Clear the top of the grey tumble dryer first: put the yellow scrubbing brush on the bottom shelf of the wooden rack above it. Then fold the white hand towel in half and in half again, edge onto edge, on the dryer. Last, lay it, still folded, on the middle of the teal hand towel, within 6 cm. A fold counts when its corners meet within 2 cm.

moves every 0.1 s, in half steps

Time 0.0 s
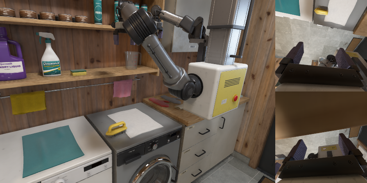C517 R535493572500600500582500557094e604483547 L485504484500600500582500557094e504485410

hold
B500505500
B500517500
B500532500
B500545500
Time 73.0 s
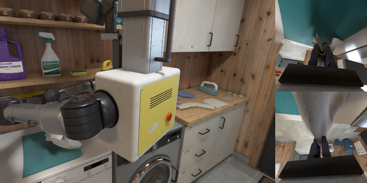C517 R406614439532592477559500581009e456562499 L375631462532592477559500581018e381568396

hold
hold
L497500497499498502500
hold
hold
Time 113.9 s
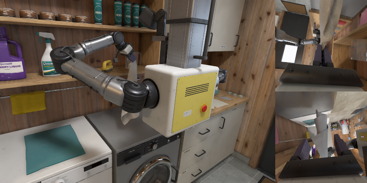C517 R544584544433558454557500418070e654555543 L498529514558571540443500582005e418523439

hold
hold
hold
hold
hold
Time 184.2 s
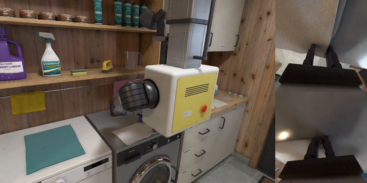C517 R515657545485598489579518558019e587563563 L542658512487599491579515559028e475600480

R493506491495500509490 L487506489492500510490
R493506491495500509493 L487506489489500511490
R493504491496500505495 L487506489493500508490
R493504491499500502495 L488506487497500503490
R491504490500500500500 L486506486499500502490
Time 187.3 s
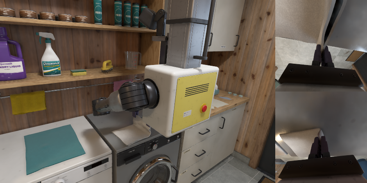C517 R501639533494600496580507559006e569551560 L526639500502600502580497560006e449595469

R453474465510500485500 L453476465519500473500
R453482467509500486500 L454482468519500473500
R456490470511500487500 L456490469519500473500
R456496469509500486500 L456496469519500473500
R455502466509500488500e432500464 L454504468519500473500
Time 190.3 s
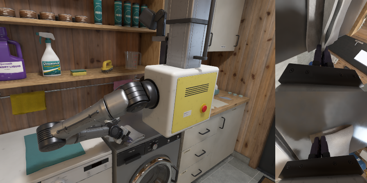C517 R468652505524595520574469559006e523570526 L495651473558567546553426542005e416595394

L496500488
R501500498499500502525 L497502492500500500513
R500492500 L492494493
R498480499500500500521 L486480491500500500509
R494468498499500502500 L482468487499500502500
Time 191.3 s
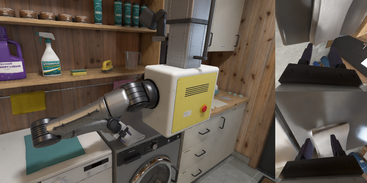C517 R468643505517597514576478561052e527564533 L490643468549578539561437548048e414588392

R499480504491500514500 L498488499483500521500e496498544
R499484502492498510503 L498492499487500518504
R500490500493500506500 L501494498491500512500
R500494500496500505500 L501496498493500508500
L498498499496500505500
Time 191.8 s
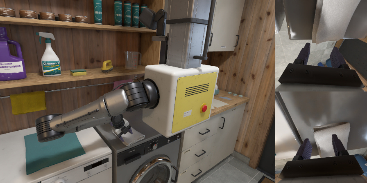C517 R468639505507600506578491562060e532562538 L490641467535589528570455556060e413588401

hold
R500500500
L501500498
hold
hold
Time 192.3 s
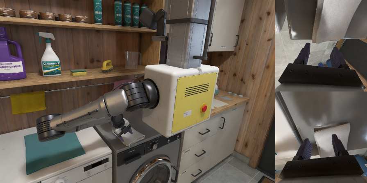C517 R468638506507600506578491562060e532562538 L490640467534590528570456556060e413588401

R517490517497496503500
R535480537496490505500
R553472557495486507500
R566468563493482508500
R574474560495476509500
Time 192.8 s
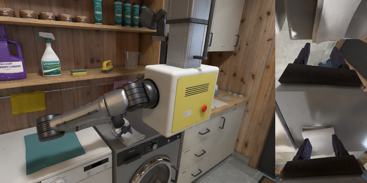C517 R480632518500600501570499572060e546557550 L490640467534590528570456556060e413588401

R576482552499472508503 L501500503499500502500
R580490543501468509500 L503504510496500505500
R584494538503466510505 L506506519492500510500
R587496535503466508500 L511508532487500517500
R589498536503466508500e598482524 L513510539483500521500
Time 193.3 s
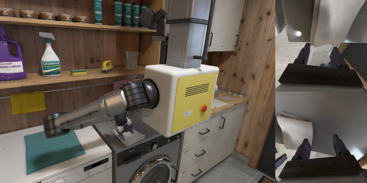C517 R503630530491600502544502590065e573553561 L491642472526594521574467559060e414591410

R587498535503466508500 L513512544480500525500
R587498535503466508503 L514512548479500526500
R586498533503468508500 L515514546479500526500
R584496532503468508500 L512514541483500523500
R573498528503472508500 L511520534487500517500e533502566
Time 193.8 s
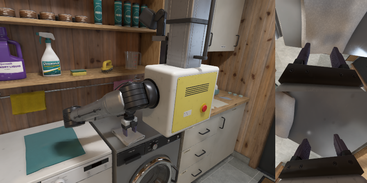C517 R526629540482598501513501599068e602550564 L495646485504600503578496562060e423594437

R560498523502476505500 L509526527491500512500
R545498517501482503500 L504532519
R530498511501488503503 L502534511
R515502506 L500528504
L502516501
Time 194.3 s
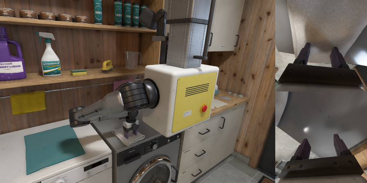C517 R535628543479598500501500600071e617549561 L496654488500600500578500562060e428597443

R500500500500500500500 L505506493
L509504486500504500500
L515504478500506500500
L517502472500508500500
L517502472500508500500
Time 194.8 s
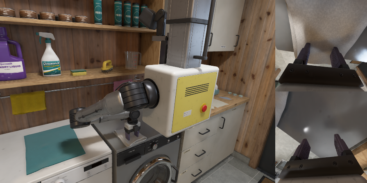C517 R535628543479598500501500600071e617549561 L499654484500600500581500559060e429599443

R500500500 L516502474500506500500
L515502478498506499500
L511502483
L506502489500502500500
hold
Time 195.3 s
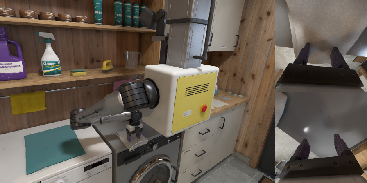C517 R535628543479598500501500600071e617549561 L502654480499600500583500555060e430600443

hold
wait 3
L501488498501500498503
L501472498500502500508e492482510
Re496492500 L500462496501508503500
L500458494504516506512
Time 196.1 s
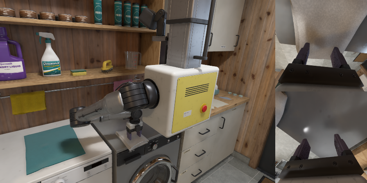C517 R535629543479598500501500600071e617548561 L502649479499600501585500553068e428597444

L500466489508530512500
L500478487511542517505
L503484486512548519500
L503484486512548519504
L503486486513548518500e508474529
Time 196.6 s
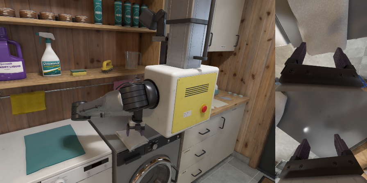C517 R535628543479598500501500600071e616548561 L502642476486598513598511518081e429591451

L503490486513548518504e510472530
L503494486511546521500
L505496487510544523500
L505498487509542527500
L505502487507540533504
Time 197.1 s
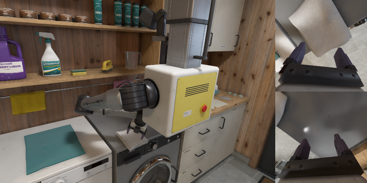C517 R535628543479598500501500600071e616548561 L503640472476592532592532478085e433586460

L504506489506540534500e547492552
L504510489506538534503e551494551
L504512489506538534500e555498546
L506512489506538534500e556500545
L505514491506538534500e561500542
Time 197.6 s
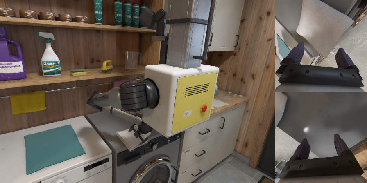C517 R535628543479598500501500600071e616548561 L504643469462579549562561450092e448585474

L505520493505536532500e572490548
L505542493502524522500e563506532
L504564495500512511500e529536498
L497562503e495538479
L485546516500500500500e477522476
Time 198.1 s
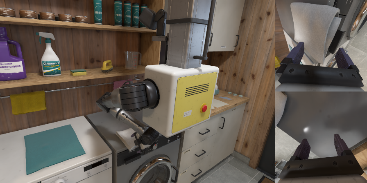C517 R535628543479598500501500600071e616548561 L505655468460571558540571442092e458590478

L483528523e476504484
L488512521
L494504511
hold
hold
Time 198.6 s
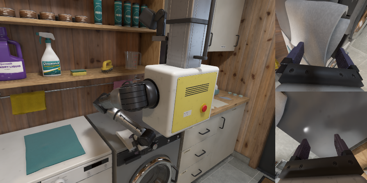C517 R535628543479598500501500600071e616548561 L502659472460571558540571442092e455590476

hold
L492502516e482498491
L483502528e465498480
L479500528e465494480
L483496521e472494483
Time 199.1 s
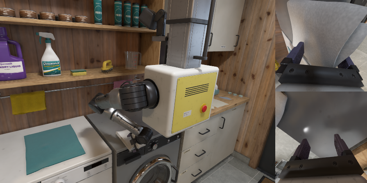C517 R535628543479598500501500600071e616548561 L498659477459571558540571442092e449589473

L494490511e480498486
L503486499500500500490e487504489
L509484488e498508495
L513484483500500500480
L513482482
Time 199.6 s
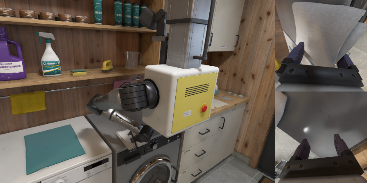C517 R535628543479598500501500600071e616548561 L500655475460571558540570442086e447590471

L510480485502500501472
L505480491
L501482496500500500482
L497486501
L496490505500500500494
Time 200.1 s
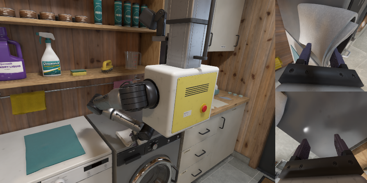C517 R535628543479598500501500600071e616548561 L501651474460571558540571442050e447590471

L497500507
L495512507
L496512505
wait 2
L500500500500500500487
L501500498500500500474
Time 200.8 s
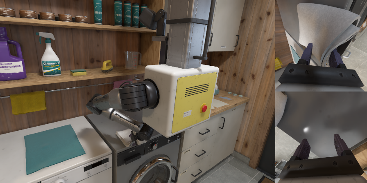C517 R535628543479598500501500600071e616548561 L500652475460571558540571442048e446589471

L504504495
L505508493500500500462
L505510493
L505510491500500500463
L505510491
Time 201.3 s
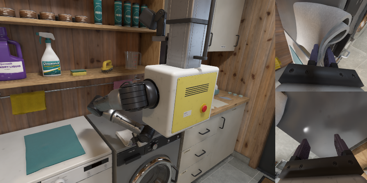C517 R535628543479598500501500600071e616548561 L501654473460571558540571442016e448592470

L505510493
L504506495
hold
hold
hold
hold
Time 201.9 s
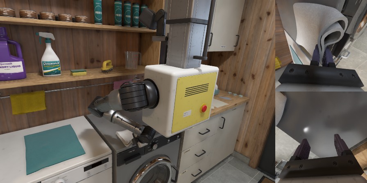C517 R535628544479598500501500600071e616548561 L502654473459570559540572443011e449593470

L501494498497500497500e496488505
L497476501493500495500
L493454508488500493500
L487434517486500491500
L482424525482500487500e446414495
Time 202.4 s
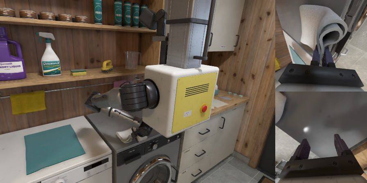C517 R535628543479598500501500600071e616548561 L501645474463576553544565437011e443584470

L476422529474500484500
L472424530472500483500
L467426530475500482500
L463428531475500482500
L455432528476500484500
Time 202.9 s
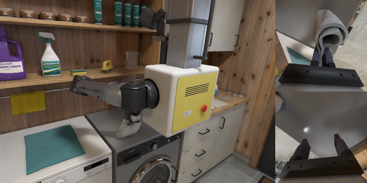C517 R535628543479598500501500600071e616548561 L492624483477591533552540425011e425557461

L445436522478500485500
L437442513482500487500
L433452502486500491500e457446415
L436464495489500494500e464462420
L447476493493500495500e475476435
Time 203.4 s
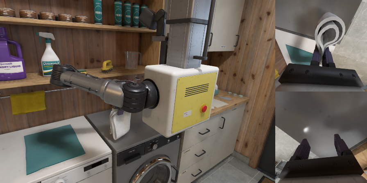C517 R535628543479598500501500600071e616548561 L475610485487597519555524420011e413540438

L460482493495500496500
L478490496496500499500
hold
hold
L500500500498500499500
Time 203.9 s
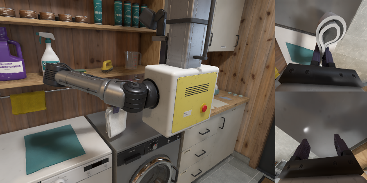C517 R535628543479598500501500600071e616548561 L470607484488598518556522420011e411538432

hold
hold
hold
hold
hold
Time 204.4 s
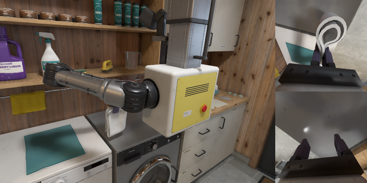C517 R535628543479598500501500600071e616548561 L470607484488598517556521420011e411538432

hold
hold
hold
hold
hold
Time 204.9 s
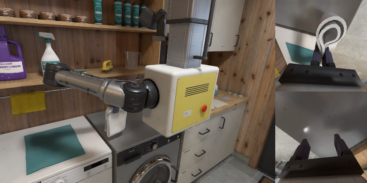C517 R535628543479598500501500600071e616548561 L470607484488598517556521420011e411538432

hold
hold
hold
hold
L479500492
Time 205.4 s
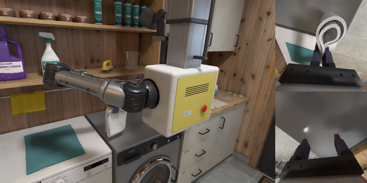C517 R535628543479598500501500600071e616548561 L470607484488598517556521420011e411538432

L454500485
L430500476500500500500
L413500471502500501500
L405502468502500501500
L403500468501500503500e490508389
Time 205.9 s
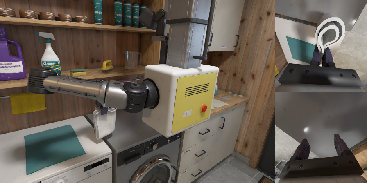C517 R535628543479598500501500600071e616548561 L453607478488597519555523420011e406541407

L402500470501500503500e500506399
L400500471501500503500e504510405
L401500469501500503500
L402500471503500503500
L400502475503500503500
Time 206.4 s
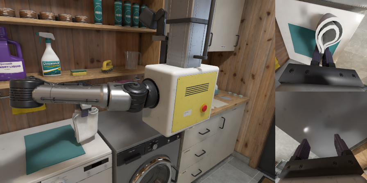C517 R535628543479598500501500600071e616548561 L423607468485597522555526420011e408544382

L400500477505498504500
L398500481509498505500
L397502485512500509500
L397502491515500512500
L396502497517500513500
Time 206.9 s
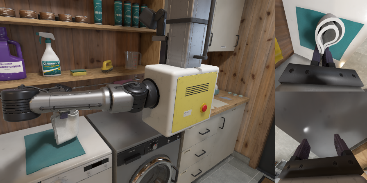C517 R535628543479598500501500600071e616548561 L398608463481594528553534423011e412549369

L396502503518500513500
L398504515520500514500
L407506536524500516500e493496525
L419506557526500516500e487496540
L440506563524500516500e486498548
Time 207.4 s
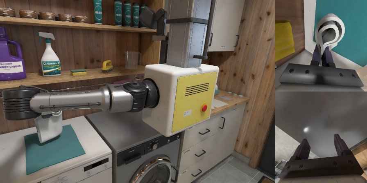C517 R535628543479598500501500600071e616548561 L368610469469583546547556432011e410549374

L458506559520500514500e488502543
L472502547517500513500e492502533
L481504533512500507500e495500526
L491500518
L499500508503500503500
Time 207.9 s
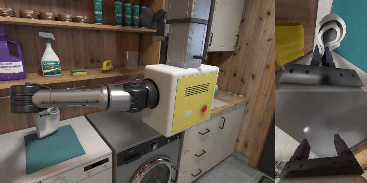C517 R535628543479598500501500600071e616548561 L360611479462574555542567439011e408549382

L501500503
L502500501504500501500
L500498500
hold
hold
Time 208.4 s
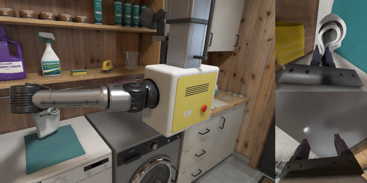C517 R535628543479598500501500600071e616548561 L361611479461573556542568440011e408549382

hold
hold
hold
hold
hold
